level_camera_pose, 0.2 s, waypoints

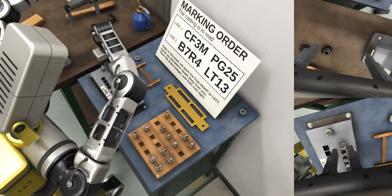R -166 850 690, 0 100 0, 83 0 56, 25. L -283 749 891, 0 100 0, -83 0 -56, 110. Base. Camera 912, -2 85 53, 100 2 0
R458713422500600500583500556025 L429687473500600500417500444110 B500500500

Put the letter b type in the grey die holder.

R463710416500600500583500556025 L429687473501600499417500444110 B501500500
